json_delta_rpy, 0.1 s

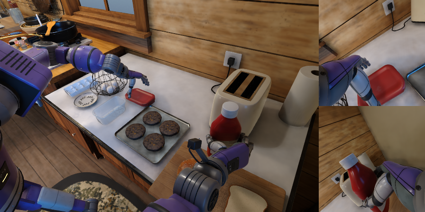R 676 17 191, 13 90 -43, 99 -13 2, 69, tips 14 6 125, 20 90 125, 3 90 125, -13 86 121. L 416 490 56, 4 -5 -100, -71 -70 0, 96, tips 15 21 118, 21 -114 119, 4 -115 121, -12 -115 117. Camera 484 -301 613, 3 76 -65, 99 -10 -7

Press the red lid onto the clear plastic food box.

{"right": {"grip": 0.57}, "left": {"position": {"x": -0.5, "y": 0.5, "z": -10.0}}}
